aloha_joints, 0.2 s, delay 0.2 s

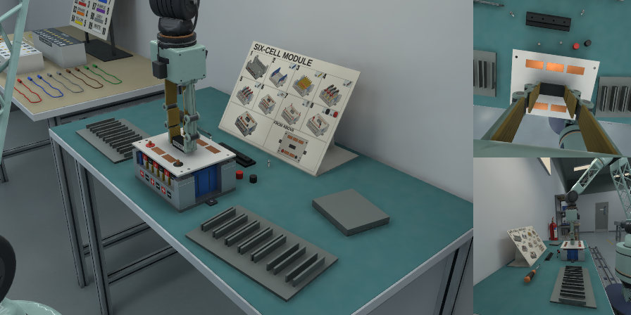R joints 64 20 116 0 44 24, 302 -566 135, 0 0 -100, -100 -3 0, 59. Torso joints 10. Camera -680 3 668, 71 -53 -46, -60 -80 0
[1.123, 0.357, 2.018, 0.001, 0.766, 0.417, 0.34, 0.010]

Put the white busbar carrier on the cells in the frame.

[1.123, 0.364, 2.024, 0.001, 0.754, 0.417, 0.24, 0.010]
